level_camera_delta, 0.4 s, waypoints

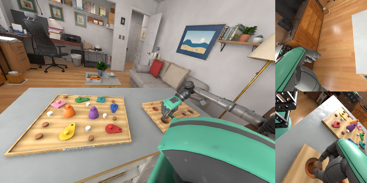R 250 358 405, -1 100 1, -89 -1 -45, 9, tips 15 30 124, 15 61 125, 7 45 63, -10 42 56, -22 42 51. L -392 30 -84, 0 100 0, 81 0 -58, 96, tips 15 12 123, 21 -106 124, 4 -106 125, -13 -107 122, -28 -104 102. Base. Head -55 20. Camera 415, 10 47 87, 98 -21 0

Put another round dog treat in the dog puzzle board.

R503502500500499499491t501508498i501493498m500500500r500500500l500500500 L500500500 B500500500
